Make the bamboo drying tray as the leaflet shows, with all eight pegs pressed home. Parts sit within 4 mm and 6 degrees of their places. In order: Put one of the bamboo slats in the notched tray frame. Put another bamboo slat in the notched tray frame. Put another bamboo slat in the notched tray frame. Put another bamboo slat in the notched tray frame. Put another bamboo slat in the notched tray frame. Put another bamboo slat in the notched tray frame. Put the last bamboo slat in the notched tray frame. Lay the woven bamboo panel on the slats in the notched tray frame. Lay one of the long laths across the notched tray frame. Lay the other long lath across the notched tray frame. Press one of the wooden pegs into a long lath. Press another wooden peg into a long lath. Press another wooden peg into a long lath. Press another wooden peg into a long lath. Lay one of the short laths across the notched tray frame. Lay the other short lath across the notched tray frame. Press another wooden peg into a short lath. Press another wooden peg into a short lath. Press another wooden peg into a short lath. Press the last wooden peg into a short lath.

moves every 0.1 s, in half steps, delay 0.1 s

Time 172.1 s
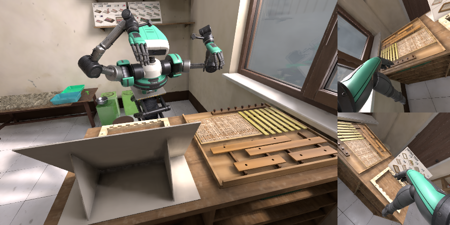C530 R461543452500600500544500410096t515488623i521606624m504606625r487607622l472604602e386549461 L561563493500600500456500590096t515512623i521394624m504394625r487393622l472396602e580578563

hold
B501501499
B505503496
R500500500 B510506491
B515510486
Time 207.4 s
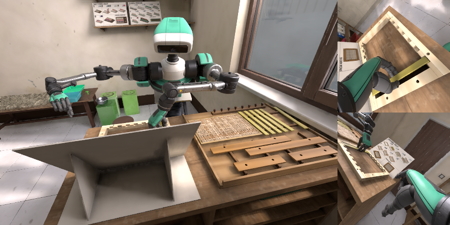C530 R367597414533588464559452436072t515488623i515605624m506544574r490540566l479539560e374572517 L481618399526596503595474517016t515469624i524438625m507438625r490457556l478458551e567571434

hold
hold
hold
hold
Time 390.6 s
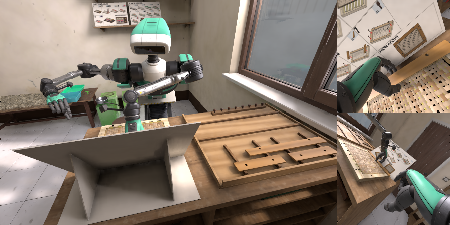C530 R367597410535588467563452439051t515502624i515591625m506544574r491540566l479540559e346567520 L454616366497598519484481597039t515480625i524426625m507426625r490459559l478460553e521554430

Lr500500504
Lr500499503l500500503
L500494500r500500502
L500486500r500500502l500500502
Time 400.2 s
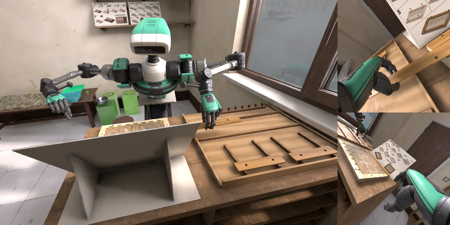C530 R368597410535588466563452439051t515502624i515591625m506544574r491540566l479540559e346567520 L531605394500600499481501598029t514474624i524430625m506430625r490457556l478459551e592554477

L399500533e460460442
L399500533498500501500i499510497m499510497
L399500533496500500500t502477493i499512497m499511496
L400498535494502500500t502475492i499513497m499513496
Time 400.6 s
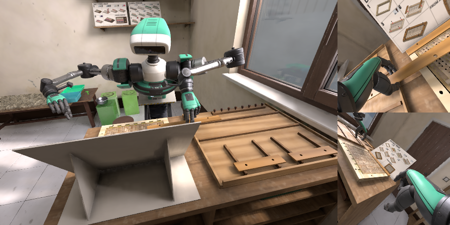C530 R367597410535588467563452439051t515502624i515591625m506544574r491540566l479540559e346568520 L510605401500600498481502598029t515474624i524430625m506430625r490457556l478459551e584547465

L400498535493502498500e430464437
L402498536493500498500e418466438
L402496536491500499500m500512496e411468442
L402500536494502500500e404478447
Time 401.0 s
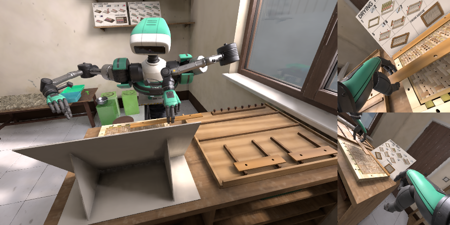C530 R367597410535588466563452439051t515502624i515591625m506544574r491540566l479540559e346567520 L489605408502600493482507598028t515474624i524430625m506430625r490457556l478459551e569540451

L399498533493502498500t502477493i498511497m500511496e398476452
L399500533493500498500t502478493m499510496e391484457
L400500535491500499500t502479493e386488467
L404502533492502501500e388496477
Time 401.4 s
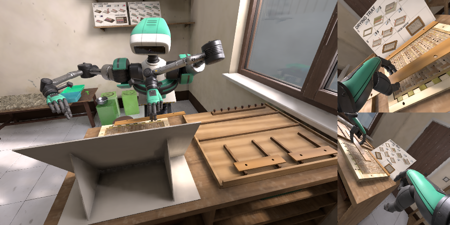C530 R367597410535588467563452439051t515502624i515591625m506544574r491540566l479540559e346567520 L468605415503599487482513598029t515474624i523430625m506430625r490457556l478459551e547535440

L406504535492502501500e392496487
L420512531494500500500t502477493m500511497
L440528523496500500500t502476492i499512497m500511496e427524488
L464534512e454536486
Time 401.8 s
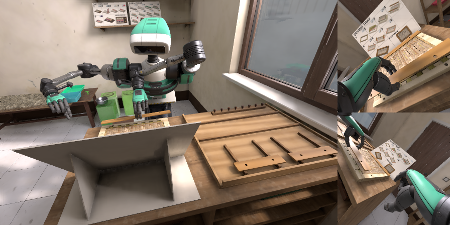C530 R367597410535588466563452439051t515502624i515591625m506544574r491540566l479540559e346567520 L450607421503598482483518597029t515474624i523430625m506430625r490457556l478459551e524535437

L487532505e482536486
L501522502e496524491
L503512501e500516494
hold
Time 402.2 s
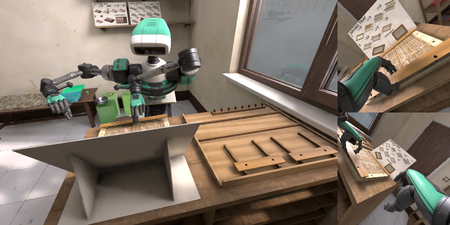C530 R368597410535588467563452439051t515502624i515591625m506544574r491540566l479540559e346568520 L447613422503598482483519597028t514474624i523430625m506430625r490457556l478459551e518542434

hold
hold
hold
hold
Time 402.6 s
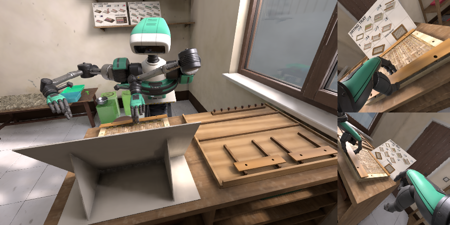C530 R367597410535588467563452439051t515502624i515591625m506544574r491540566l479540559e346567520 L447613422503598482483519597028t514474624i523430625m506430625r490457556l478459551e518542434

hold
hold
L503504503497502503500
L507510506e507518495
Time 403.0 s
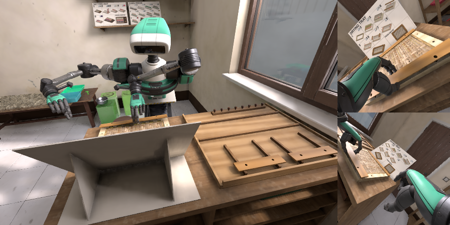C530 R367597410535588467563452439051t515502624i515591625m506544574r491540566l479540559e346567520 L447613422503598481483519597028t514474624i523430625m506430625r490457556l478459551e518542434

L506512504497500503500e508530488
L501508502e505528490
L500504500e503524492
L500500500e504518494
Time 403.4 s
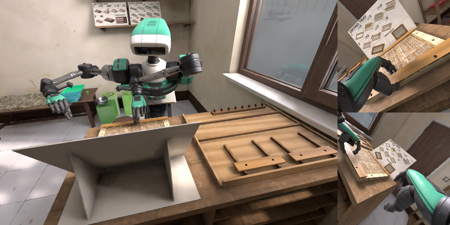C530 R368597410535588467563452439051t515502624i515591625m506544574r491540566l479540559e346568520 L447615423500598479483520596028t514474624i523430625m506430625r490457556l478459551e520547432

Le505510496
hold
hold
hold
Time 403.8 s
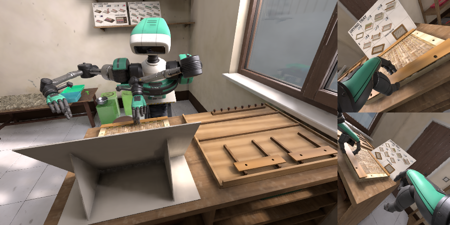C530 R367597410535588467563452439051t515502624i515591625m506544574r491540566l479540559e346568520 L447616423500598479483520596028t514474624i523430625m506430625r490457556l478459551e520549431

hold
hold
Lt501488497i500506498m500506498
Lt500499500i500501500m500501500
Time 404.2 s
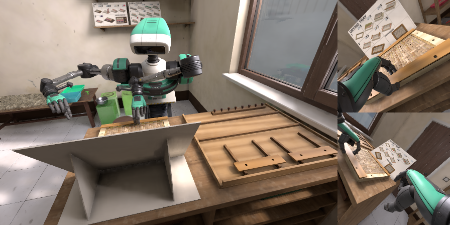C530 R367597410535588467563452439051t515502624i515591625m506544574r491540566l479540559e346568520 L447616423500598480483520596029t514474624i523430625m506430625r490457556l478459551e520549431

Lt500501500i500499500m500499500
Lt500501500i500498500m500498500
Lt500501500i500498500m500498500
Lt500502500i500497500m500497500
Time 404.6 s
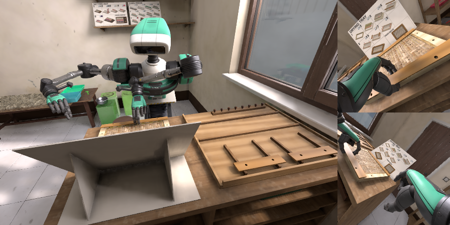C530 R367597410535588467563452439051t515502624i515591625m506544574r491540566l479540559e346568520 L447616423500598480483520596033t514476624i523428625m506428625r490457556l478459551e520549431

Lt500503500i500498500m500498500r500500501l500500501
Li500499500m500499500r500500503l500500503
Lt501502500r500503505l500501503
Lr500502506l501502505
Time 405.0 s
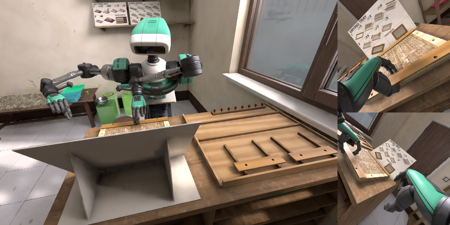C530 R367597410535588467563452439051t515502624i515591625m506544574r491540566l479540559e346568520 L447616423500598479483520596038t514479624i523426625m506426625r490458558l478459553e520549431

L500498500r500501503l500501503
L500492500r500500502l500500503
L500482500r500500502l500500502
L501470502
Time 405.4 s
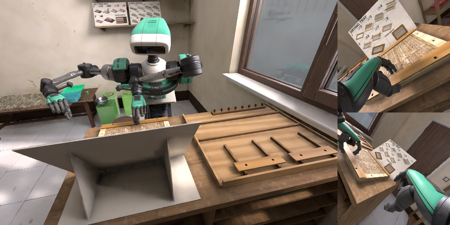C530 R367597410535588467563452439051t515502624i515591625m506544574r491540566l479540559e346568520 L447615423501598479483520596038t515480624i523426625m506426625r490460562l478460557e520548431

L499472503r500500502l501500501
L500484500r500500502l501500501
Lr500500502
Ll500501501
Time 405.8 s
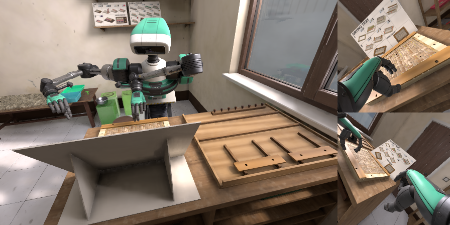C530 R367597410535588466563452439051t515502624i515591625m506544574r491540566l479540559e346568520 L447610423501598479483520596038t515480624i523426625m506426625r490460565l479460559e521547432

hold
L503490501500502500500t500496500i500504500m500505500
L506472500500504500500
L518466497502512499500t500496500i500504500m500505500
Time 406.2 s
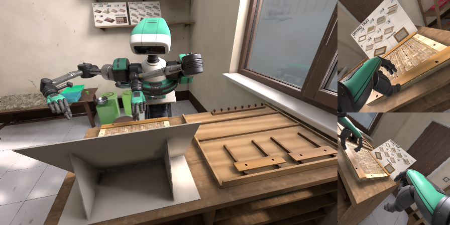C530 R367597410535588467563452439051t515502624i515591625m506544574r491540566l479540559e346568520 L448609423500598480484520597034t515478624i523428625m506429625r490460566l478461559e522547432

L536474492503524497500t500497500i500504500m500504500
L552488490503532497500t500501500i500499500m499500500
L558494488503536497500t501491498i500504499m500504498r500500499l501500499e609494520
L560498489505538496500t500499500i500501500m500501500r500500501l501500500e610500530
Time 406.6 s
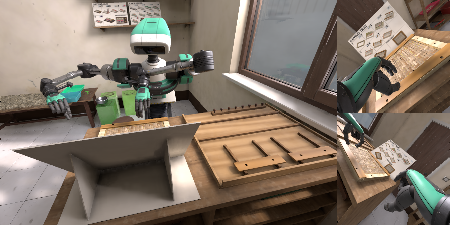C530 R367597410535588467563452439051t515502624i515591625m506544574r491540566l479540559e346568520 L456605421499598481502519598028t515475624i523431625m506432625r490460566l478461559e535544433

L558498488505538496500t500495499i500502500m500502500r500500499e611508538
L558498488505538496500t501486496i499507499m500507498r500499498l500499498
L560498487503538497500t499500500i500500501m500501500r500499500l499500500
L560502489505538496500t500493499i500504499m500504499r500500499l500500499
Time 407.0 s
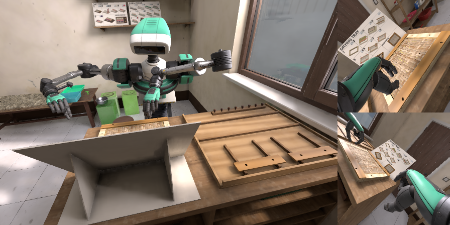C530 R367597410535588466563452439051t515502624i515591625m506544574r491540566l479540559e346567520 L468604419497599485530515594012t516464622i523437624m506438623r490459565l479460558e559546441

L558500490505538496500t499509503i501497501m500495502r500501501l500500501
L558500488505538496500
L560500487505538496500r500500501
L560500487505538496500e557522568
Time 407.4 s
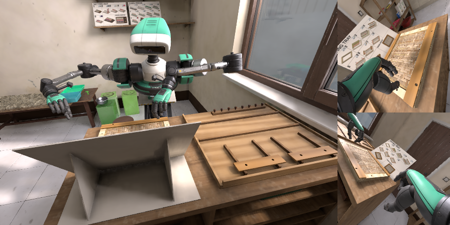C530 R367597410535588467563452439051t515502624i515591625m506544574r491540566l479540559e346567520 L480605417496599489555511583022t515471624i524435625m506434625r490460565l478461559e578552455

L558500488505538496500e546514564
L557498486503538497500
L557496486503538497500
L560500487503538497500
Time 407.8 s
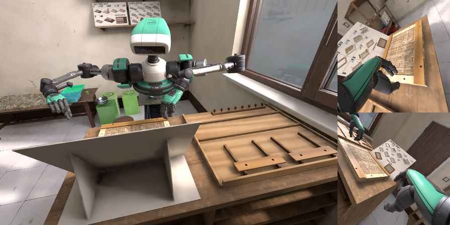C530 R367597410535588466563452439051t515502624i515591625m506544574r491540566l479540559e346568520 L492604414496600493576507565024t515472624i524434625m506434625r490460566l478460559e589556468

L559500486503538497500
L557500486504538494500
L558498488504540494500
L564498494505538496500
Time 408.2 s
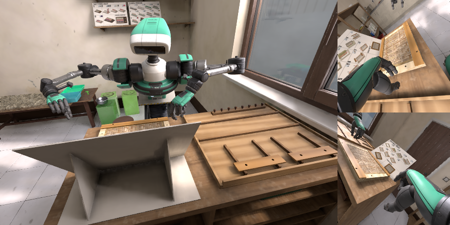C530 R368597410535588467563452439051t515502624i515591625m506544574r491540566l479540559e346568520 L504604412498600496591503542024t515472624i524434625m506434625r490460566l478460559e592560475

L579500499505534496500
L592500511503524497500
L602500525501508497500
L604500536501496497500
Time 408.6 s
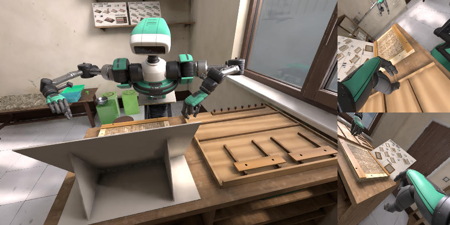C530 R367597410535588467563452439051t515502624i515591625m506544574r491540566l479540559e346568520 L522604413499600499597501523024t515472624i524434625m506433625r490460566l478460559e595563481

L605500543501492497500
L605500543501490497500
L605500543501488497500
L607500542502488499500
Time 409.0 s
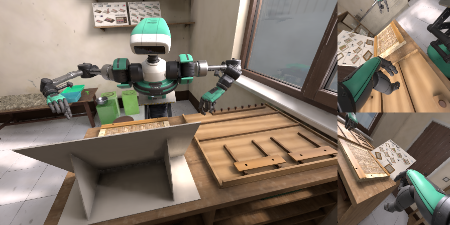C530 R367597410535588466563452439051t515502624i515591625m506544574r491540566l479540559e346568520 L544604421500600499596501529024t515472624i524434625m506433625r490460566l478460559e598568500

Re499500498 L607500542502488499500e493524569
L608500541501488497500
L607498542501490497500
L605500545501490497500
